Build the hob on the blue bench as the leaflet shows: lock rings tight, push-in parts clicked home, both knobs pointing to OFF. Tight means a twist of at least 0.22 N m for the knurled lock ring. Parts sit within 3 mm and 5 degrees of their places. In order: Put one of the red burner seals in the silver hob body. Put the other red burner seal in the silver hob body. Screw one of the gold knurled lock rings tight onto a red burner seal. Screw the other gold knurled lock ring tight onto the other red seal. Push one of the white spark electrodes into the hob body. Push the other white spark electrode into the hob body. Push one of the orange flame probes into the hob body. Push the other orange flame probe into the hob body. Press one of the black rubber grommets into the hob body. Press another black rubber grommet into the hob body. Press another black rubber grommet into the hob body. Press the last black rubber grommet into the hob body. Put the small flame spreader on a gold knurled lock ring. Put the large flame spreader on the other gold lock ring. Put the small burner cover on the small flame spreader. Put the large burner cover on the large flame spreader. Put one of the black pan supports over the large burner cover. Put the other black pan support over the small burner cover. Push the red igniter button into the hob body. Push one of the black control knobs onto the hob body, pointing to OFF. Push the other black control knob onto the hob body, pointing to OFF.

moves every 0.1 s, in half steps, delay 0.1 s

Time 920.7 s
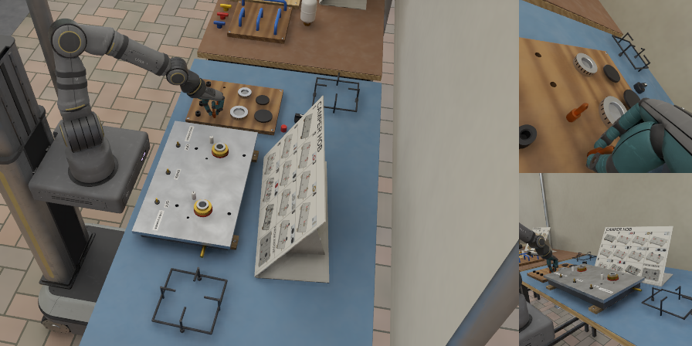C549 R470803573499600500598501518002t513528604i513547606m506538553e378718549

hold
R501492498
hold
hold
hold
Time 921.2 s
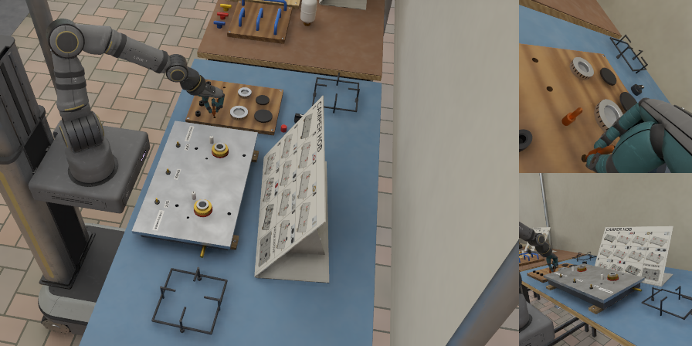C549 R470800573499600500598501518002t513528604i513547606m506538553e377718549

R501490498
R500476497
R499454492
R497440482500502500500
R491436464500508500500
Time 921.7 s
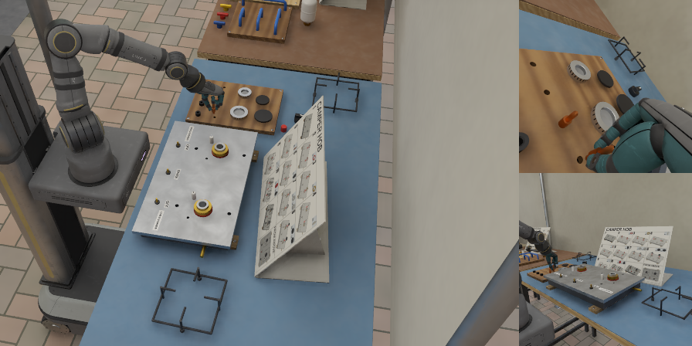C549 R469795573499600500598501518002t513528604i513547606m506538553e373718548

R486440445500512500500
R483444432500516500500
R486448426500516500500
R485456423500520500500
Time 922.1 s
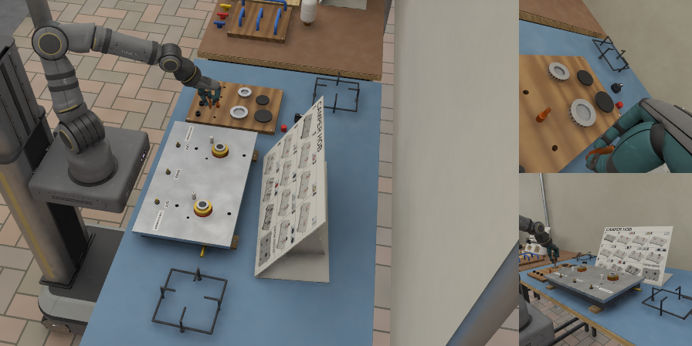C549 R467784563500600501599500510002t513528604i513547606m506538553e365719548

R486468419500524500500e469510503
R486482413499530502500e477508499
R487492412499534502500e482504493
R484498409499536502500e484504497
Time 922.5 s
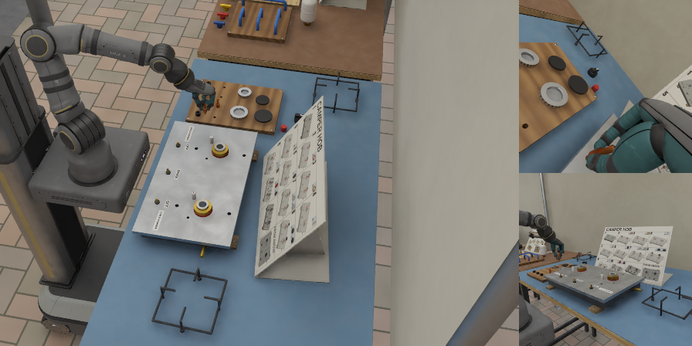C549 R464779548500600501600500494002t513528604i513547606m506538553e360720547

R484500409500536500500e488502498
R488504407497536500500t502512497i502489496e497500500
R498506411497536500500
R516512415499538502500
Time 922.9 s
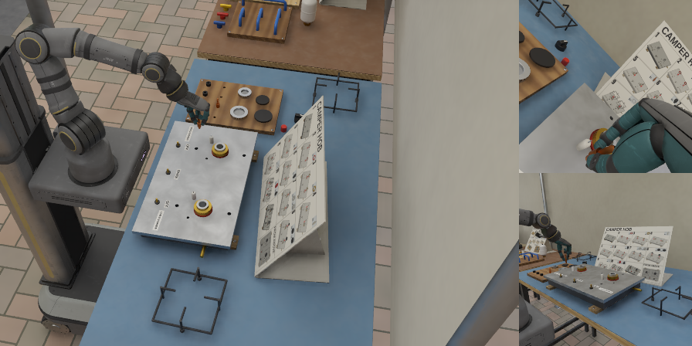C549 R461779532500600501596500472001t513528605i513547606m506538553e359720547

R529520423500536500500
R531538440500528500500
R523550459498520499500
R512550479
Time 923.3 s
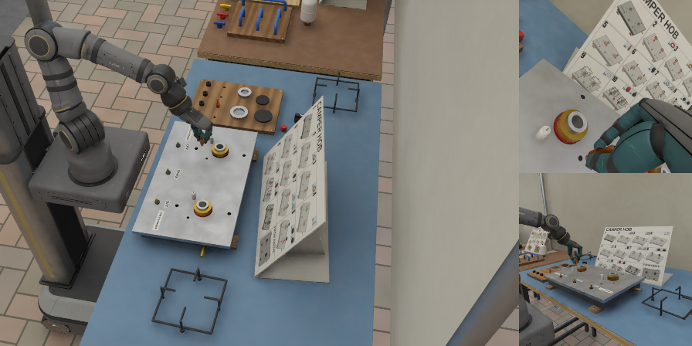C549 R466784519500600501588501453001t513529605i514547606m506538553e368718547

R505538491
R503522497500500500500
hold
R501500498
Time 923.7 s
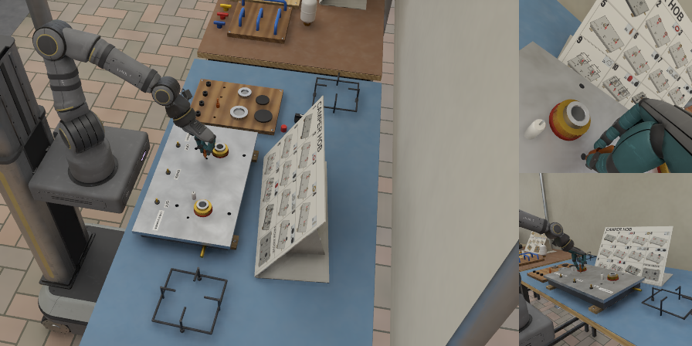C549 R467790518500600501587500450001t513529605i514547606m506538553e371717547

hold
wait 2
R501500498
R503500500494500498500
R504502501487500497500
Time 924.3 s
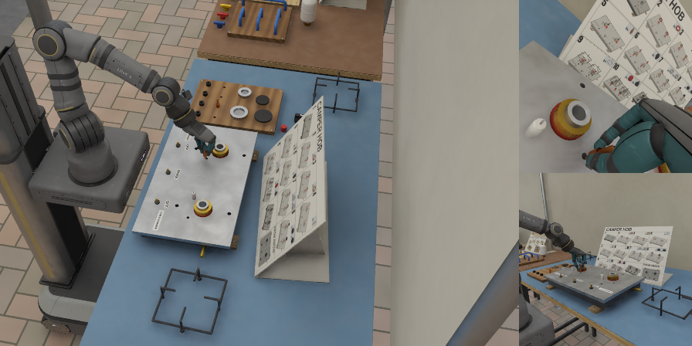C549 R467790517500600500587499450001t513529605i514547606m506538553e371718547

R506502502485500496500
R504504501488500498500
R503504500
hold
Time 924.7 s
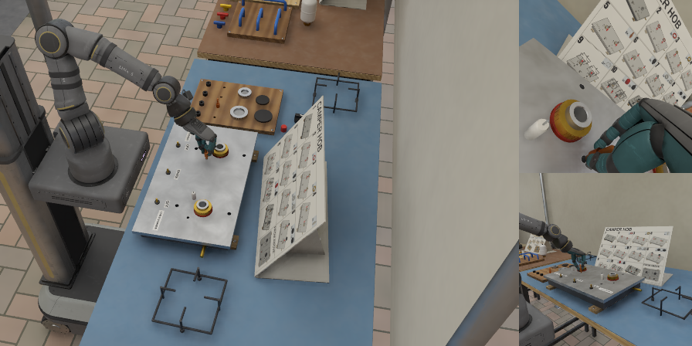C549 R467791518502600492587494451001t513529605i514547606m506538553e371719551

R501502498
R501504498
hold
R500504497
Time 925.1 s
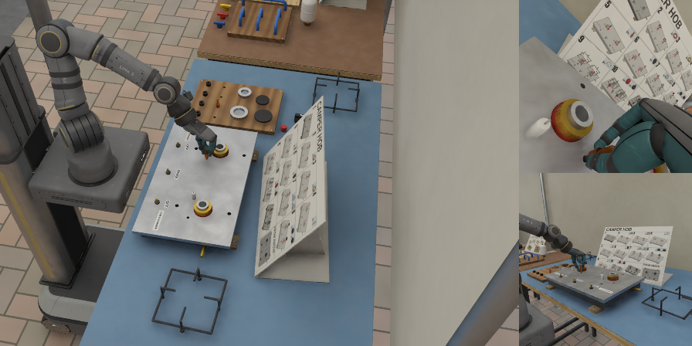C549 R467791518502600492587494451001t513529605i514547606m506538553e371719551

R500504497
R501506498
R501500498
hold
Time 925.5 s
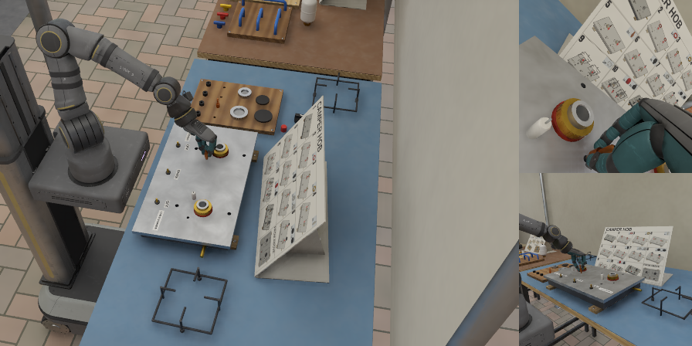C549 R467791518502600492587494451001t513529605i514547606m506538553e371719551

hold
hold
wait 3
R501498498
R500496500
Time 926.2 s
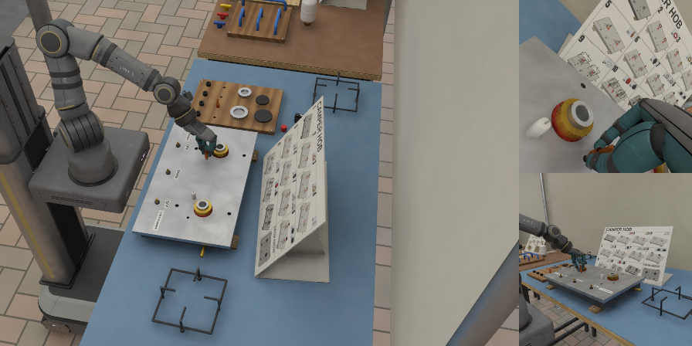C549 R467791518502600492587494451001t513529605i514547606m506538553e371719551

hold
R500496500
R500498500
R500500500
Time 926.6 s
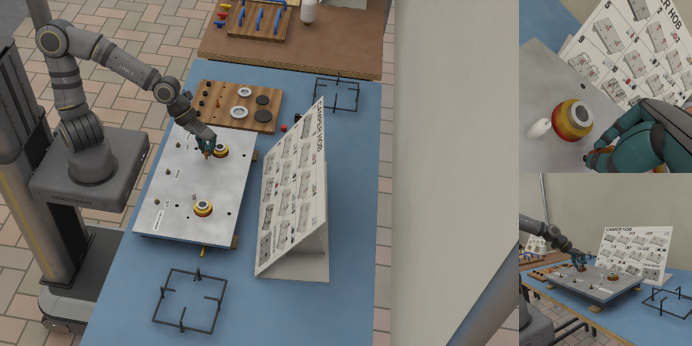C549 R467791518502600492587494451001t513529605i514547606m506538553e371719551

R500504500
R501506498
R501506498
R501506498
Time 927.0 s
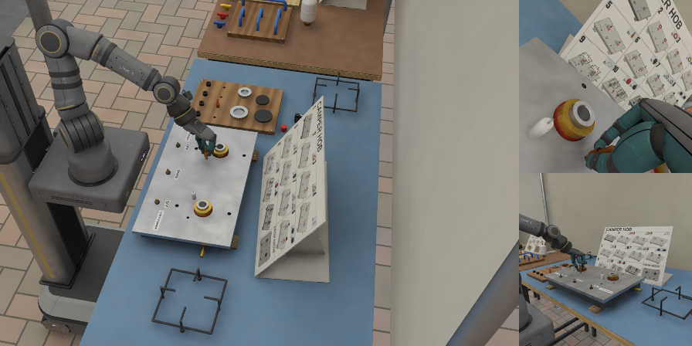C549 R467791518502600492587494451001t513529605i514547606m506538553e371719551

R501508498
R501508498
hold
R501500498
